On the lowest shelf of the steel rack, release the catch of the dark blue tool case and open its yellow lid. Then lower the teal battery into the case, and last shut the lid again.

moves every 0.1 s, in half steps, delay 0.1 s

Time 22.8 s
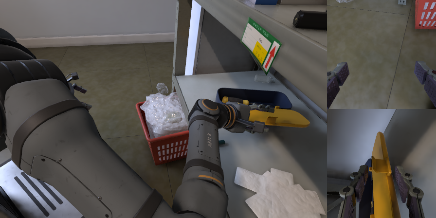C541 R578600357591532528484587453048e506569264 L410646437556573539543514411106e313597367

hold
hold
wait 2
R497496500
hold
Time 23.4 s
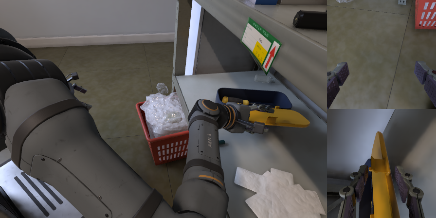C541 R578600357591532528483587453048e506569264 L410646437556573539543514411106e313597367

hold
hold
R467494484500510500516
R438492469499520501511
R428488473486512499500
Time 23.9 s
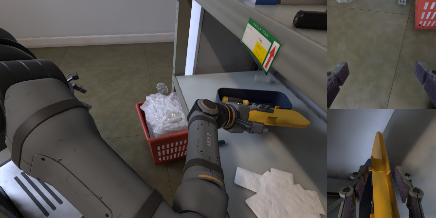C541 R575600356591532525482587454048e506567263 L410646437556573539543514411106e313597367

R443490487472498501504
R455490500462486502500
R460490506459484505495
R460490506459484505500e522440513
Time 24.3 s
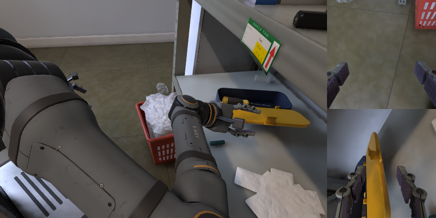C541 R564598353591536520483577439053e510557264 L410646437556573539543514411106e313597367

R460492506459482505494e512474508
R460492506459482505500e499508501
R461492508459482505494e479562492
R461490508460482503500e468596497
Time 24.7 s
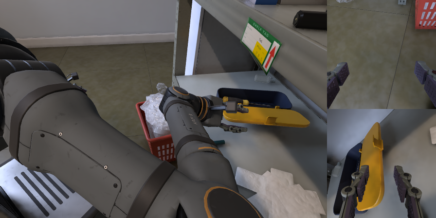C541 R557597354588544519489558419043e511557264 L410646437556573539543514411106e313597367

R463490506460482503492e456618504
R461492505460484503500e446626518
R460494503460482503500
R458508497460482503500
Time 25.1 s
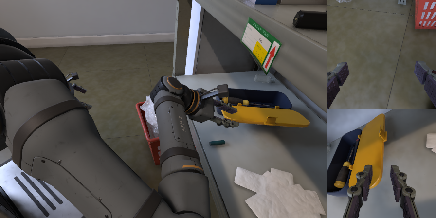C541 R550596356584551517498534406032e502579266 L410646437556573539543514411106e313597367

R455524492459482502500
R452548481459484502500
R451562474462484502500
R466548477474490501500
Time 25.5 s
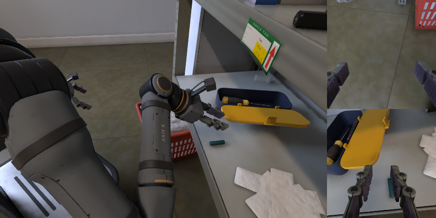C541 R541602354582556512509508401032e484598271 L410646437556573538543514411106e313597367

R484522488
hold
R500498500500500500500
hold
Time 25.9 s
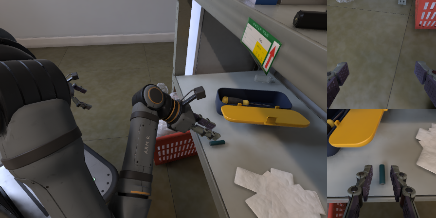C541 R538607352581557510512500401032e479601270 L410647437556573538543514411106e313597367

hold
hold
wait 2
R500500500
hold
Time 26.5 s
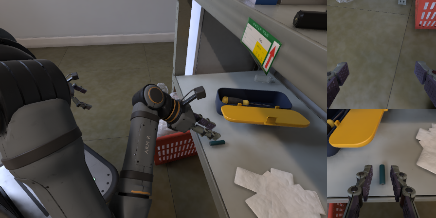C541 R538607352581557510512500401032e479601270 L410646437556573539543514411106e313597367

hold
hold
R509518495500490500500
R516538491500482500500
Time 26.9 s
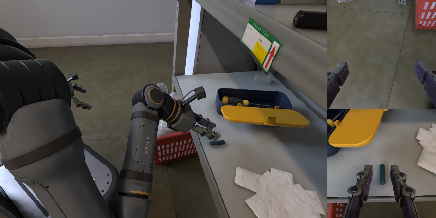C541 R539608352581557511514500401032e482598268 L410647437556573538543514411106e313597367

R516550488500480500500
R512546492501484501500
R507536496
R506528500
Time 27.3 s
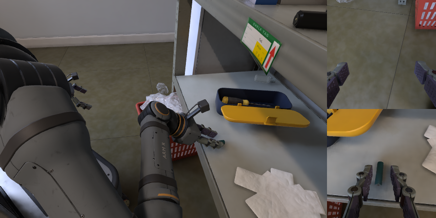C541 R542616350580557520524501403032e496576258 L410646437556573539543514411106e313597367

R501518501
hold
hold
R500498500500500500476
